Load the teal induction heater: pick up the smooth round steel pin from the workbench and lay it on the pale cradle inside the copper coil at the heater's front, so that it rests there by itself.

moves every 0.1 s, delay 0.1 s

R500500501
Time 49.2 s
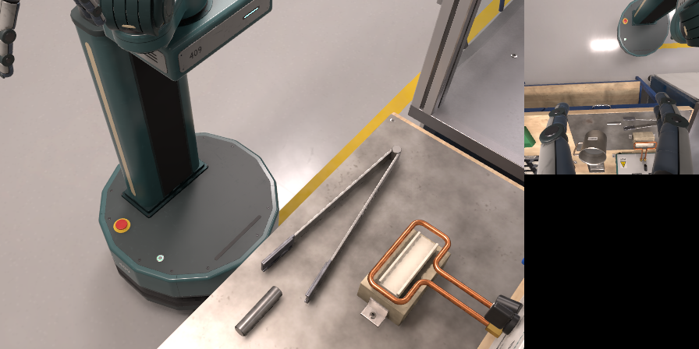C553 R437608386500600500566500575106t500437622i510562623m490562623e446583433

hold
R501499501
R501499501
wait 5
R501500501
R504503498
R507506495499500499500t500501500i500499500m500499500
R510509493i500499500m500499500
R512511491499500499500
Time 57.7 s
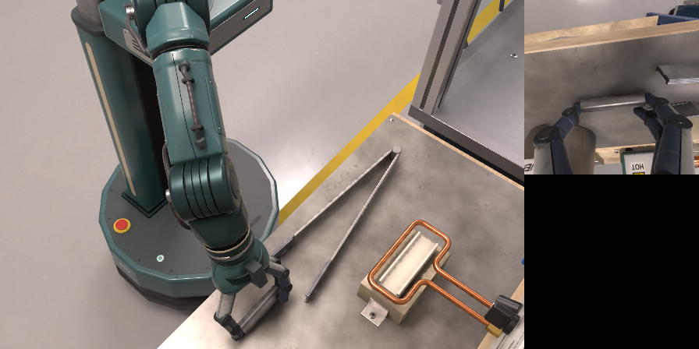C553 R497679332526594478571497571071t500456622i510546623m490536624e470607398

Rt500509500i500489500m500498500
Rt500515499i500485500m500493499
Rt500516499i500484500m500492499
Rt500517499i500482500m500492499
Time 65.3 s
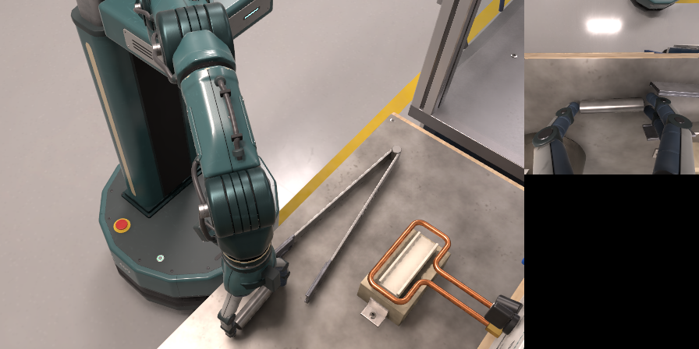C553 R495680335506600495563500578082t500452623i510549624m490548624e477616394

Rt500495499m500504499
Rt500503499i500498499m500498499
Rt500506500i500496500
Rt500506500i500495500m500496500
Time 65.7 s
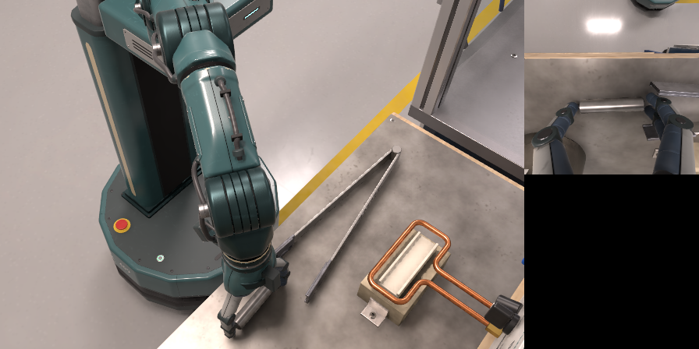C553 R495680335506600495563500578085t500450623i510549623m490549623e477616394

Ri500495500m500495500
Rt500497500i500495500m500495500
Rt500498500i500499500m500499500
Rt500509501i500493501m500494501
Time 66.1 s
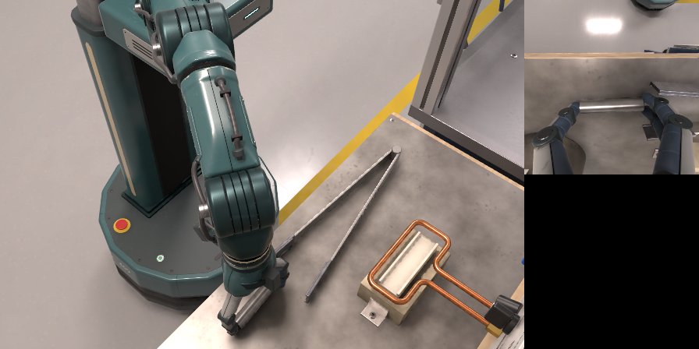C553 R495680335506600495563500578078t500453622i510545623m490545623e477616394

Rt500520500i500486501m500486501
Rt500526498i500481499m500481499
Rt500524498i500481499
Rt500526497i500479498m500479498
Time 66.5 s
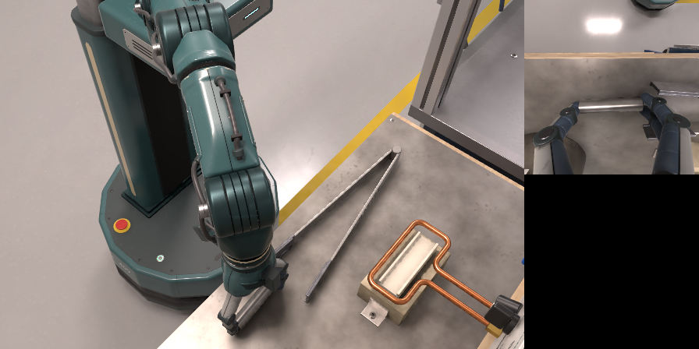C553 R495680335506600495563500578074t500454623i510543623m490543623e477616394

hold
hold
Rm500480499
hold
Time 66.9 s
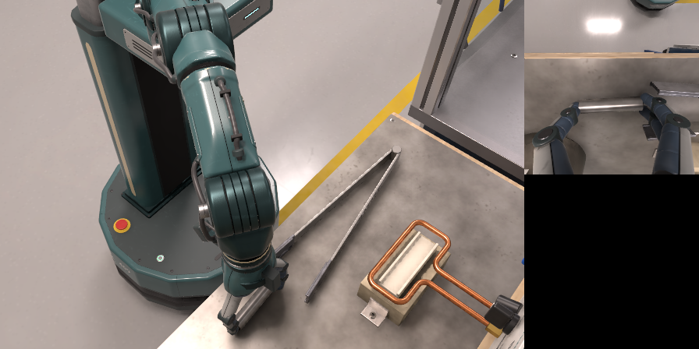C553 R495680335506600495563500578073t500455622i510543623m490542623e477616394

hold
R500498501
R500497501
R500496501
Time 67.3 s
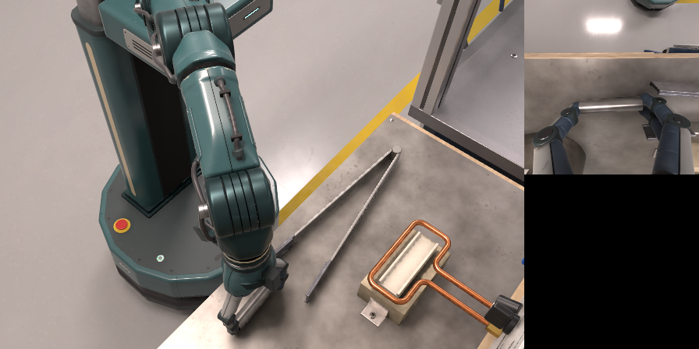C553 R495680335506600495563500578073t500455622i510543623m490542623e477617394

R500495502
R500495502
R499494501
R499495501
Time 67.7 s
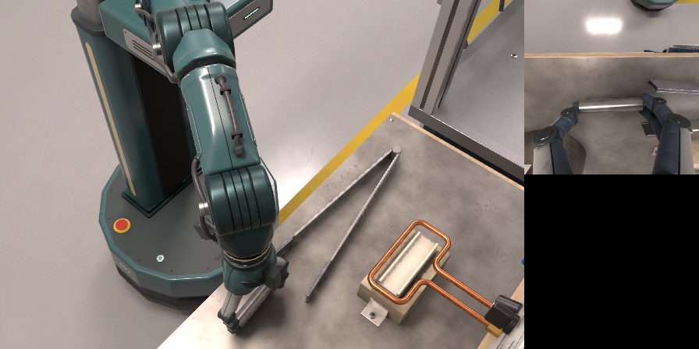C553 R495678335506600495563500578073t500455622i510543623m490542623e477616394

R500496502
R500497502
hold
hold
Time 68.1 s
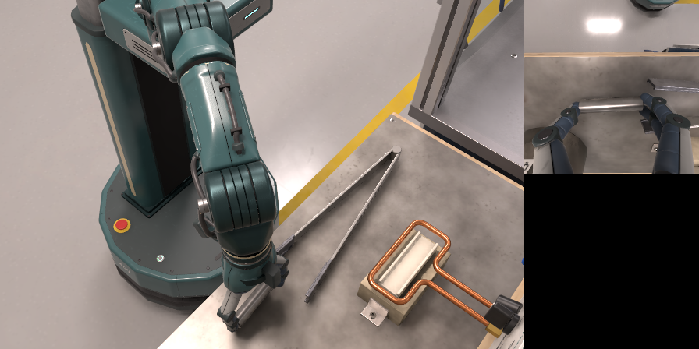C553 R495677335506600495563500578073t500455622i510543623m490542623e477616394

hold
hold
hold
hold
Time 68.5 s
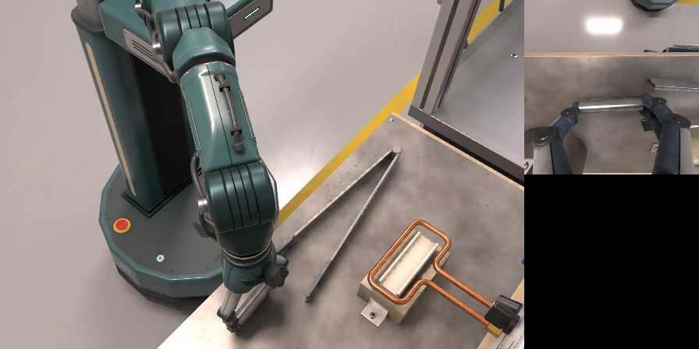C553 R495677335506600495563500578073t500455622i510543623m490542623e477616394

R500497502
R500495502
R501493502
R501492501
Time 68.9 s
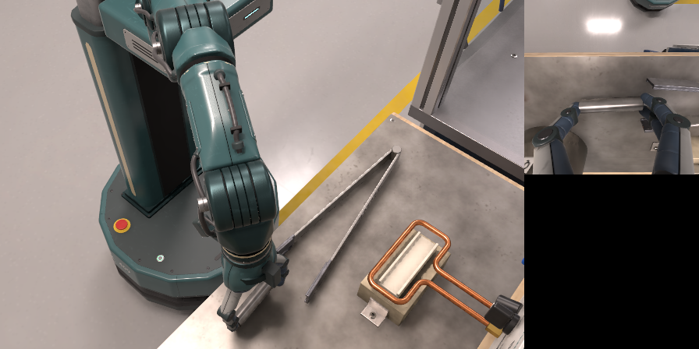C553 R495676335506600495563500578073t500455622i510543623m490542623e477616394

R502491501
R502490502
R504488502499500499500
R505488503
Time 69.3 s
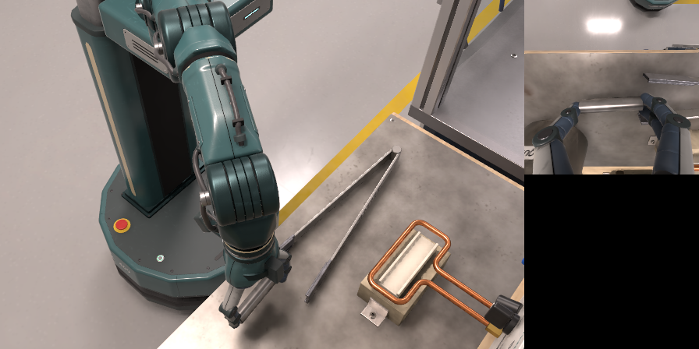C553 R496673335506600495563500578073t500455622i510543623m490542623e478616394

R507488503499501498500
R509488503498501498500
R511488503498500498500
R512488504498500497500
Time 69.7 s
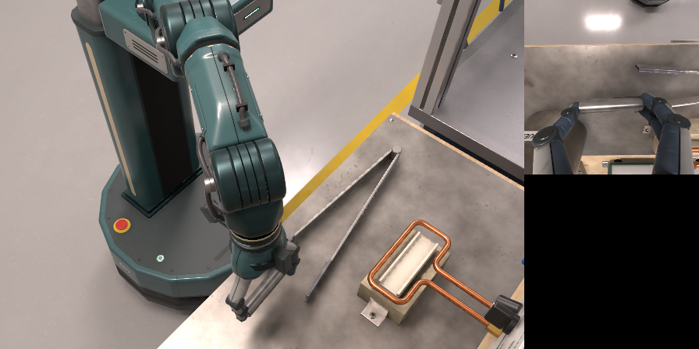C553 R499668335508599493563500577073t500455622i510543623m490542623e479614395

R514488504498501497500
R516489504497501497500
R519490505497501497500
R521491507497501496500
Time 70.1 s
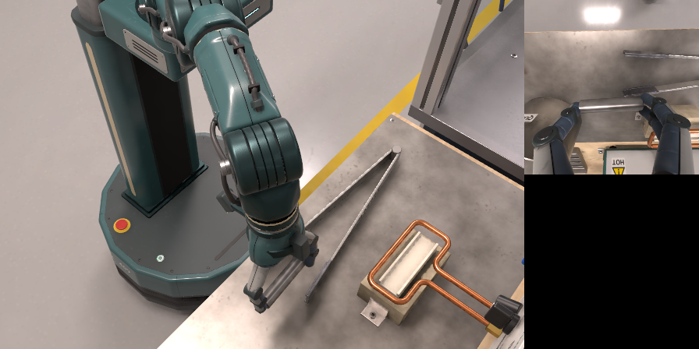C553 R506664336512599489564500577073t500455622i510543623m490542623e481611397

R522491507497501496500
R523492506497501496500
R524494506497501496500
R525495507497501497500
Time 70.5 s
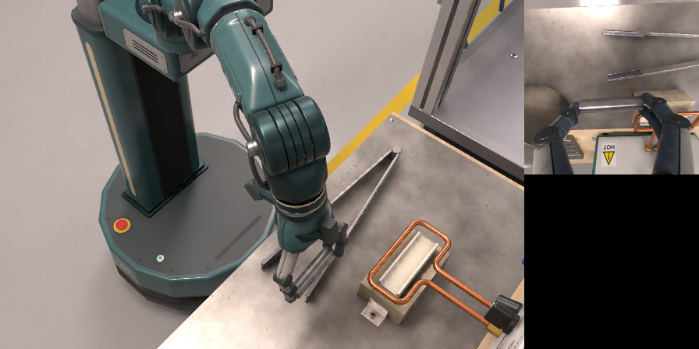C553 R515660338518597485565500576073t500455622i510543623m490542623e484608401

R525495507498501497500
R524496507498500497500
R523498506498500498500
R522498506
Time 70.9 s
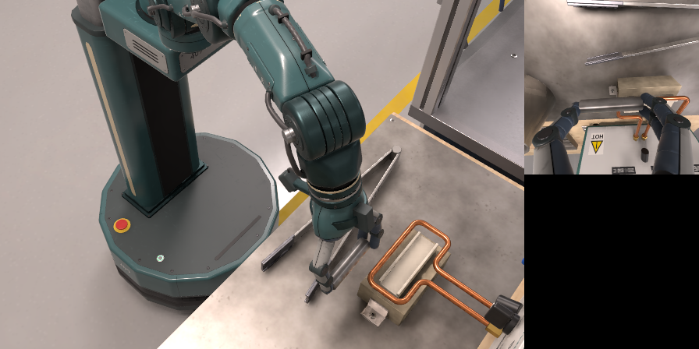C553 R527659340522596481566500575073t500455622i510543623m490542623e489607403

R521499506499500499500
R520500506
R518501506499500499500
R516501505
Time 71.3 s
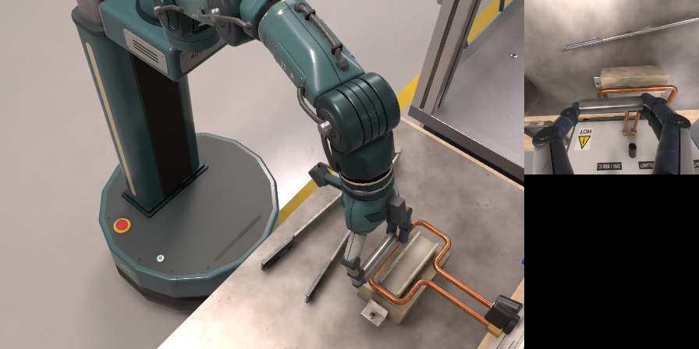C553 R536659342523595480566500575073t500455622i510543623m490542623e495609404

R515501505
R513501505
R511501505
R509501504
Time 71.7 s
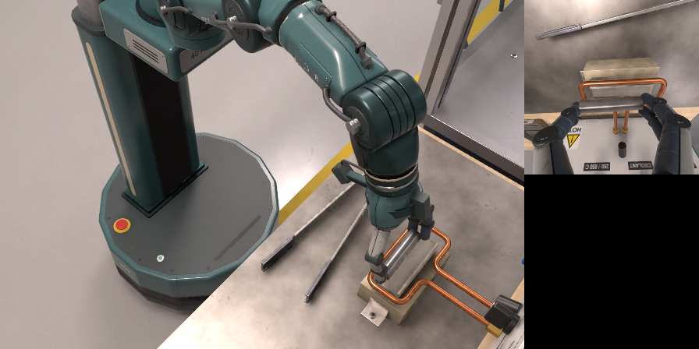C553 R543660344523595479566500575073t500455622i510543623m490542623e499612405

R507501503
R506501502i500474498m500494499
R504501502i500473498m500498500
R502501502
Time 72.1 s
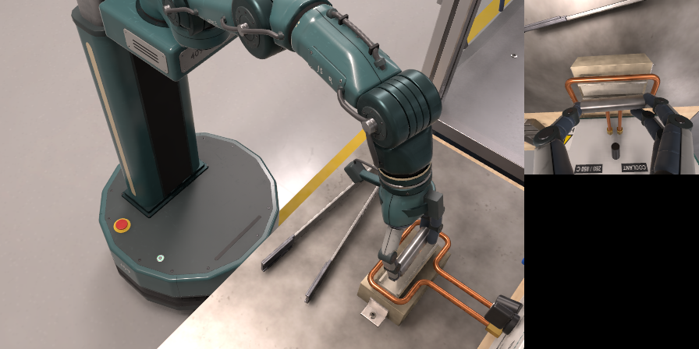C553 R547661345523595479566500575066t500457622i510545623m490531623e502615405

R501500502
hold
hold
hold
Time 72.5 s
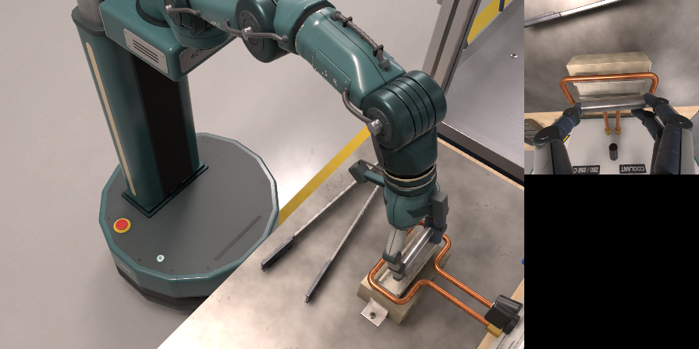C553 R548662345523595479566500575067t500457622i510545623m490532623e503616405

hold
hold
R498499502
R497499502
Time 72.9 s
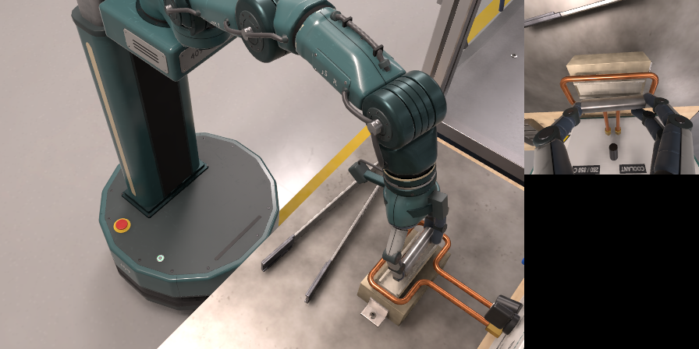C553 R548661345523595479566500575067t500457622i510545623m490532623e503616405

hold
hold
hold
R499500501501501500500
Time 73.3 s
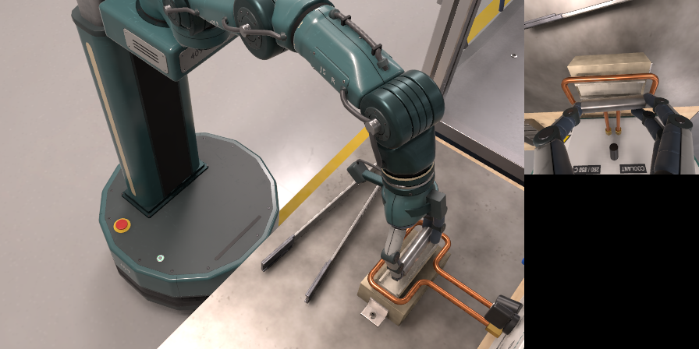C553 R548661345523595479566500575067t500457622i510545623m490532623e502615405

R499501501
R499502501501501499500
R498502501
R498503500501502499500
